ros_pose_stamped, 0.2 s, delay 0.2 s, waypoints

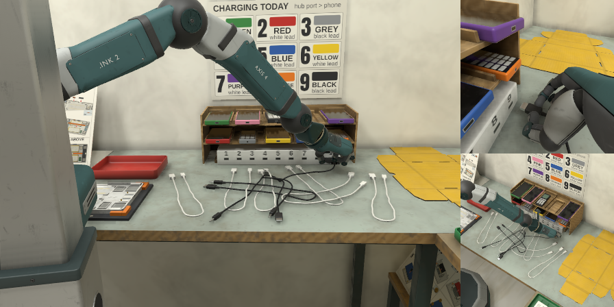R 374 -695 834, 56 -16 -81, -28 -96 0, 4, tips 19 33 106, 19 60 108, 7 45 61. Base. Camera -589 -264 1178, 95 -14 -29, -15 -99 -3
pose: {position: {x: 0.3740, y: -0.6953, z: 0.8344}, orientation: {x: 0.943, y: -0.132, z: 0.302, w: 0.042}}
gripper: {position: 0.0044}
thumb: {thumb_x: 0.0189, thumb_y: 0.0331, thumb_z: 0.1062}
index: {index_x: 0.0190, index_y: 0.0595, index_z: 0.1082}
middle: {middle_x: 0.0067, middle_y: 0.0454, middle_z: 0.0615}
base: {forward: 0.0000, left: 0.0000, turn_left: 0.000}

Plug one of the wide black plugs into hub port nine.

pose: {position: {x: 0.3787, y: -0.6954, z: 0.8340}, orientation: {x: 0.948, y: -0.119, z: 0.292, w: 0.042}}
gripper: {position: 0.0000}
thumb: {thumb_x: 0.0191, thumb_y: 0.0411, thumb_z: 0.1022}
index: {index_x: 0.0205, index_y: 0.0505, index_z: 0.1032}
middle: {middle_x: 0.0066, middle_y: 0.0454, middle_z: 0.0614}
